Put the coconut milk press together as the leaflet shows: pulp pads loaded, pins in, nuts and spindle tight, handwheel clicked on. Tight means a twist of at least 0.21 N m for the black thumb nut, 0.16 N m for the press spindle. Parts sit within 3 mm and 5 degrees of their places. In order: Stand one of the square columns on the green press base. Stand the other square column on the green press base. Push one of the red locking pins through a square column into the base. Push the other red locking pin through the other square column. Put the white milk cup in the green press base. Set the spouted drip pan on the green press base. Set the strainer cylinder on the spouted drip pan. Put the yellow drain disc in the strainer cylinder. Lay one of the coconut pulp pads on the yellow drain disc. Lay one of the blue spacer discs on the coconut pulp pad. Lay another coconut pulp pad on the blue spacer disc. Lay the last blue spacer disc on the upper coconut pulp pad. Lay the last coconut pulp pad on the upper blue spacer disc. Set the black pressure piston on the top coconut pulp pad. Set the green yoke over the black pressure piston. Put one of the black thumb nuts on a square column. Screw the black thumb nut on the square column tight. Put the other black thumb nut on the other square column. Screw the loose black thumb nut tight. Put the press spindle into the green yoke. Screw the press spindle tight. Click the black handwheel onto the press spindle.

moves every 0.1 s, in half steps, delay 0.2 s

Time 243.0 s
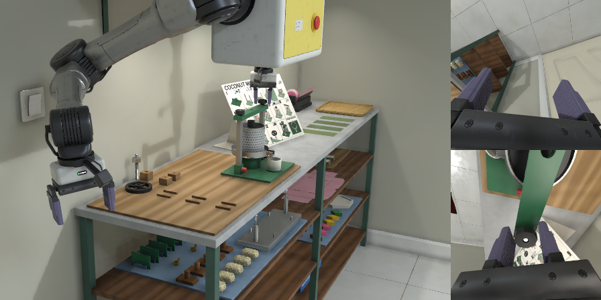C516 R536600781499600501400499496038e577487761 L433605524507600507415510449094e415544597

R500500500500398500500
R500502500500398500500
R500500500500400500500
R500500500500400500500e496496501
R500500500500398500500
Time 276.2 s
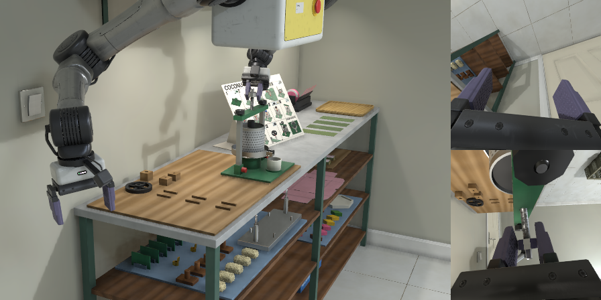C516 R527592759485574434598502480029e583501759 L433605524507600507415509449094e417539596

hold
hold
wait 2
R502478509
R502456517500500500504
R503444521502498501500
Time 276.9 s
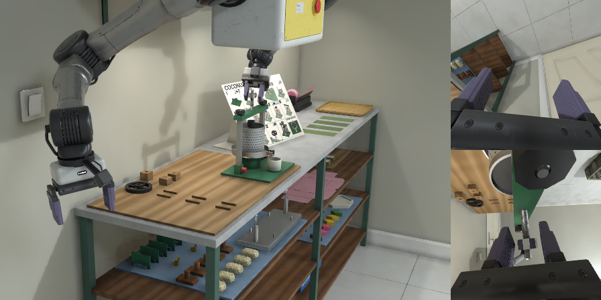C516 R527592759485574434598502480040e583501759 L433605524507600507415509449094e417539596

R502448515508496502500
R501466504522490504500
R499486496534480505500
R497494489542474505500
R497496487546472506500
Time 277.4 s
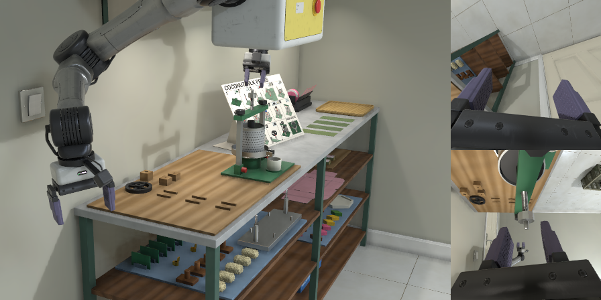C516 R528580763488581443599506487044e587492758 L433605524507600507415510449094e417539596

R497498487547470502500
R497500487546470499500
R495502486542470498500e505496497
R499504489536474495500e504504499
R498504493528480497500
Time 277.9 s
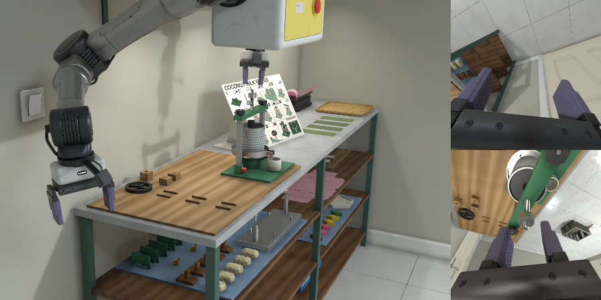C516 R527579759497598480598507518044e590484756 L433605524507600507415509449094e417539596

R499502496519488497500
R501502498509494498500
hold
hold
hold
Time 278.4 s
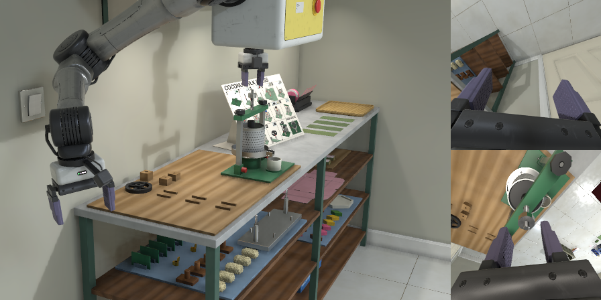C516 R527580757501600499595500532044e590485756 L433605524507600507415509449094e417538596

R500520500
R500538500
R501544498
R502538501
R502530501
R500520500
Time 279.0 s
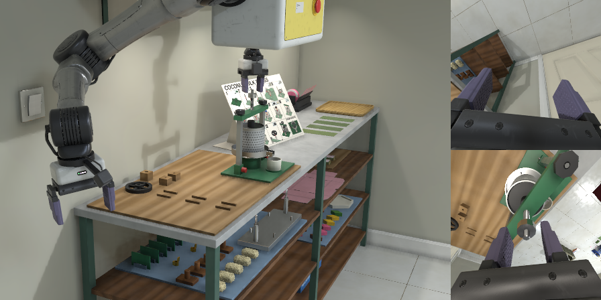C516 R527587757501600499595500531044e589489757 L433605524507600507415509449094e417538596

R501510498
hold
hold
R499500502500500500476
hold
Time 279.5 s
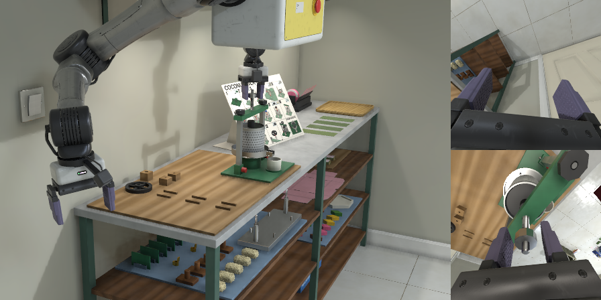C516 R527592757501600499595500532044e587492758 L433605524507600507415510449094e417538596

hold
hold
hold
hold
R500500500500508500500
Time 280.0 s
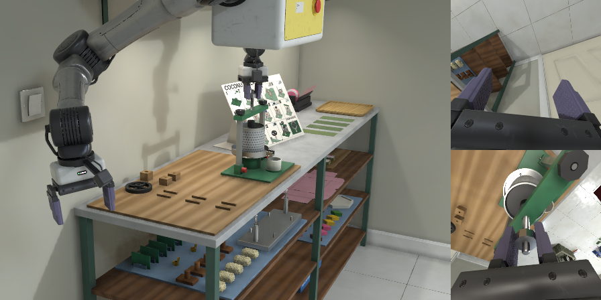C516 R527592757501600499595500532027e587492758 L433605524507600507415509449094e417538596

R500500500500544500500
R500500500500584500490
R500500500501600498500
R500500500501604498500
R502500501500604500500
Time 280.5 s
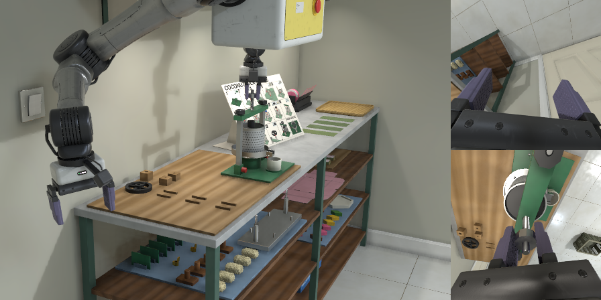C516 R527592757500600498599500489027e587492758 L433605524507600507415510449094e417538596

R502500501500604500500
R502500501501604498500
R500500500501604498500
R500500500500604500500
R502500501500604500500
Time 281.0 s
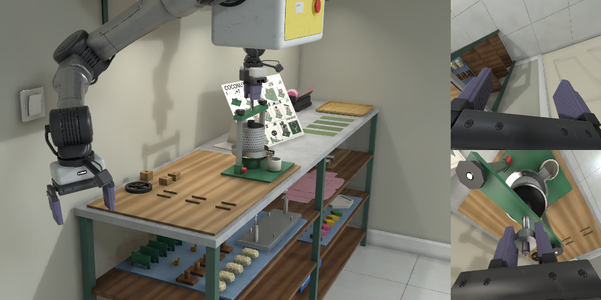C516 R525592757499600499545500410027e587492758 L433605524507600507415509449094e417538596

R502500501500606500500
R502502501500606500500
R500502500498604499500
R500502500498604499500
R500502500498604499500
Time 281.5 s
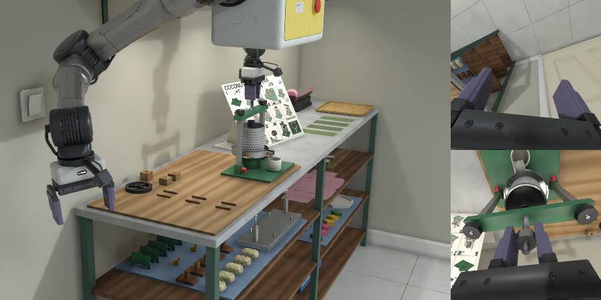C516 R525592758498600500448499414027e587492758 L433605524507600507415509449094e417538596

R500502500500604500500
R502502501500604500500
R502502501498604499500
R501502502498606499500
R501502502500606500500
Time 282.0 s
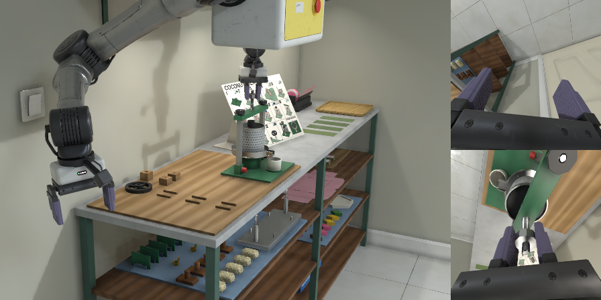C516 R526592759499600502400499496027e587493758 L433605524507600507415509449094e417538596

R502502501500604500500
R502502501500598500514
R502502501500566500510
R501502502500530500500
R501502502500510500500
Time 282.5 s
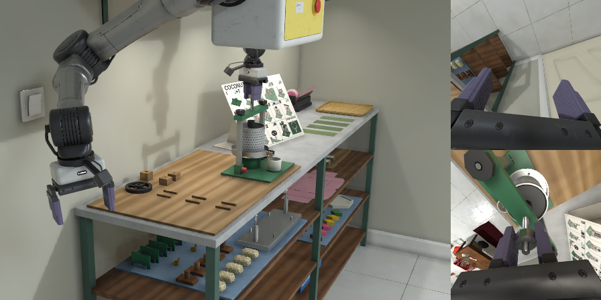C516 R527592759500600501438499579027e587493758 L433605524507600507415509449094e417538596

R500500500
hold
R500500500500500500500
R500500500
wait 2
R500500500500454500500
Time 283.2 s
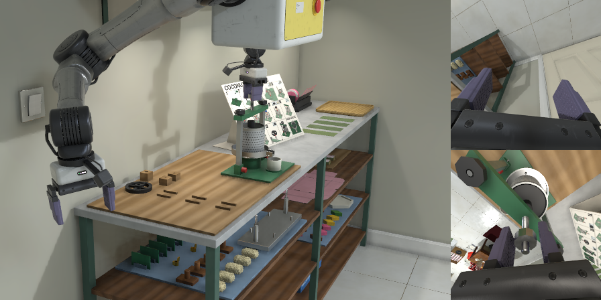C516 R527592759501600501445499584037e587493758 L433605524507600507415510449094e417538596

R500498500500408500500
R500498500500392500500
R500500500500390500500
R500500500500390500500
R500498500500390500500
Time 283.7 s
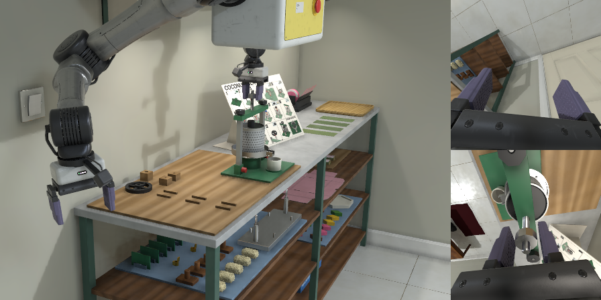C516 R526592759500600501405499532037e587492758 L433605524507600507415510449094e417538596

R500498500500390500500
R500500500500392500500
R500500500500392500500
R500500500500390500500
R500500500500390500500
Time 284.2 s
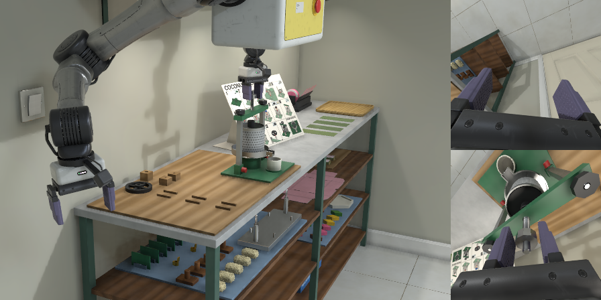C516 R525592758499600500425499434037e587492758 L433605524507600507415510449094e417538596

R500500500500392500500
R500500500500392500500
R500500500500390500500
R500500500500390500500
R500500500500390500500
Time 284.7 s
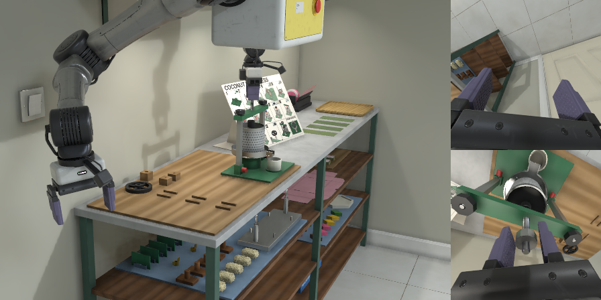C516 R525592757499600499519499402037e587492758 L433605524507600507415510449094e417538596

R500500500500392500500
R499500502500392500500
R499500502500390500500
R500500500500390500500
R500500500498392499500
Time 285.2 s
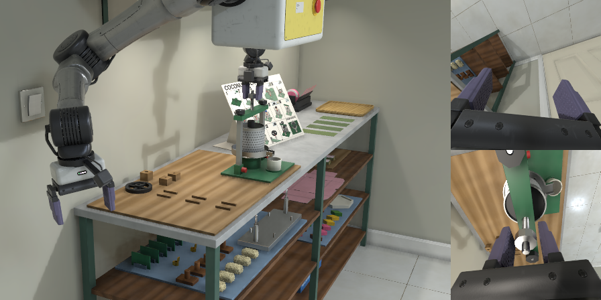C516 R526592757500600499595499468037e587492758 L433605524507600507415510449094e417538596

R500500500498392499500
R500500500500390500500
R500500500500390500500
R500500500500390500500e505504497 Le499500502
R500500500500398500500
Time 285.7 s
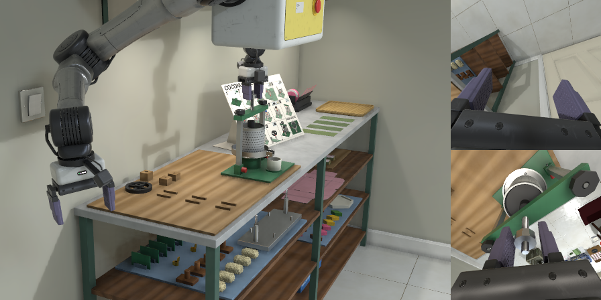C516 R527592757502600499575499566037e587492758 L433605524507600507415510449094e417538596

R498498499500430500500
R502500501500468500500
R500500500500490500500
R500500500500498500500
hold
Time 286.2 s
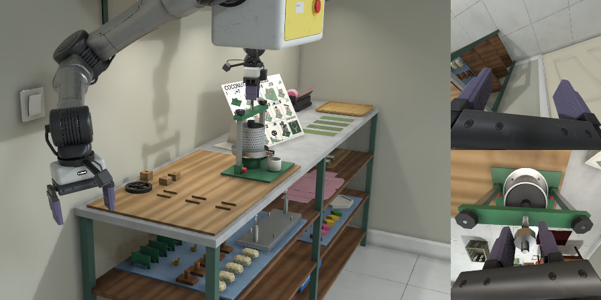C516 R527592758501600500521500598037e587492758 L433605524507600507415510449094e417538596

R500500500500500500482
hold
hold
hold
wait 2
R501500502500508500500
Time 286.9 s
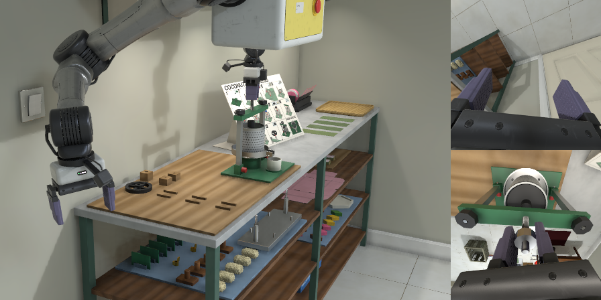C516 R527592758501600500520500598027e587493758 L433605524507600507415509449094e417538596

R501500502500546500500
R502500501500588500490
R502500501500606500500
R501502502500610500500
R501502502500610500500
